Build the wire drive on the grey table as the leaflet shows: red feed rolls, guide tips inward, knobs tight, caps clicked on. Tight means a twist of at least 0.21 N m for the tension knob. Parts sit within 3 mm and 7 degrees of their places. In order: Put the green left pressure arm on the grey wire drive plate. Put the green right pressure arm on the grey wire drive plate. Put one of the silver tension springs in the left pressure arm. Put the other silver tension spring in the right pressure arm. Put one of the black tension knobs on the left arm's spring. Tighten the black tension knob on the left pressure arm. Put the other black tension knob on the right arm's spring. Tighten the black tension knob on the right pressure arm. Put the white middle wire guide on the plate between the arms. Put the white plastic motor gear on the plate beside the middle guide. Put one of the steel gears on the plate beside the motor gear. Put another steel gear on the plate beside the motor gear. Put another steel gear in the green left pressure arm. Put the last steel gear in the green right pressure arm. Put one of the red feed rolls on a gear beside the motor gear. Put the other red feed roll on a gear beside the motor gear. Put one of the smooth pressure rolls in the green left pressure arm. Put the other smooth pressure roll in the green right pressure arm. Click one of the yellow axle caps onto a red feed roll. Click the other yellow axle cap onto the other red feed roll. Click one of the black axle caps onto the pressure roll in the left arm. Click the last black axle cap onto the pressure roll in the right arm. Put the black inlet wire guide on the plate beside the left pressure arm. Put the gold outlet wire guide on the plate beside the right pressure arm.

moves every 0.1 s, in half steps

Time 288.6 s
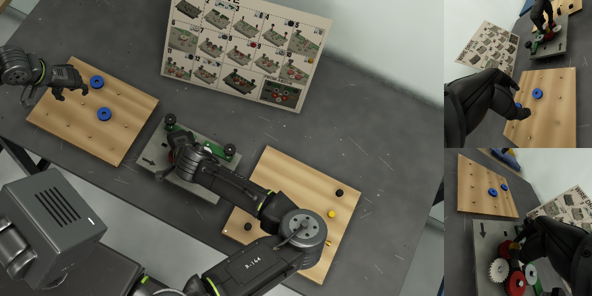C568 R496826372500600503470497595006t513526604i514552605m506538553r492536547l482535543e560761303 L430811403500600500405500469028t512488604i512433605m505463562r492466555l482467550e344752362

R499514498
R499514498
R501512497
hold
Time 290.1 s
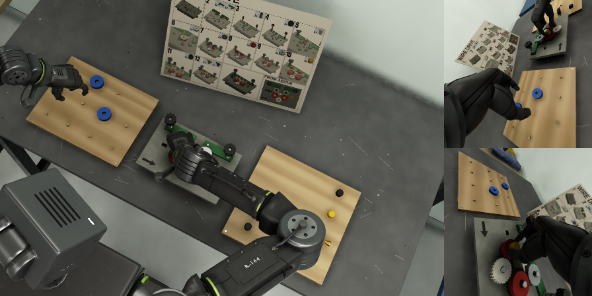C568 R496828372500600503470497595008t513525604i513553606m506538553r492536547l482535543e559762303 L430811403500600500405500469028t512488604i512433605m505463562r492466555l482467550e344752362

Rt500498500i500502500
Rt500497500i500503500
hold
Ri500503500m500499504r500498502l500499502
Rm500499506r500498505l500499504
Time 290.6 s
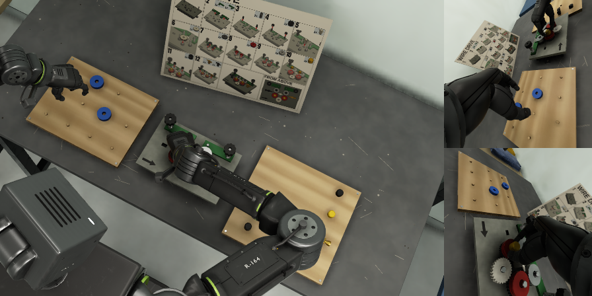C568 R496828372500600503470497595013t513522604i513557606m506537554r492535548l482534543e559762303 L430811403500600500405500469028t512488604i512433605m505463562r492466555l482467550e344752362

Rm500499506r500498505l501498504
R501492497498500501500t499499500m500500505r500500502l500500501
R501482497496500499500r500500502l500500501
R501472496m499500502l500500501
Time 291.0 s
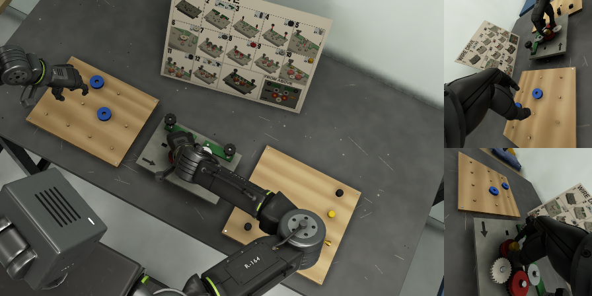C568 R496827372499600502470498595013t513521604i513558606m506536560r492534552l482533547e559762303 L430811403500600500405500469028t512488604i512433605m505463562r492466555l482467550e344752362

R502472493496500499500
R505478484m500500501r500500502l500500501
R511488474l500500501
R509498470l500500501
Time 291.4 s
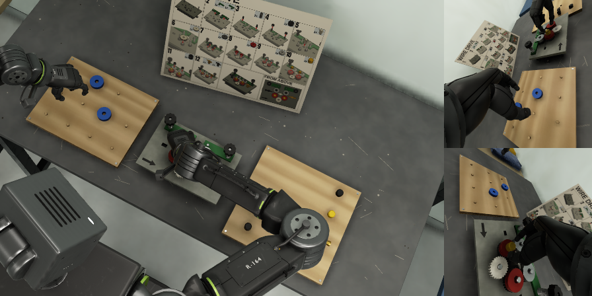C568 R496823370500600500470500595014t512521604i513558606m505536562r492534554l482533548e561759302 L430811403500600500405500469028t512488604i512433605m505463562r492466555l482467550e344752362

R508506479r500500501l501500502
R503512489
R501518496
R499520498
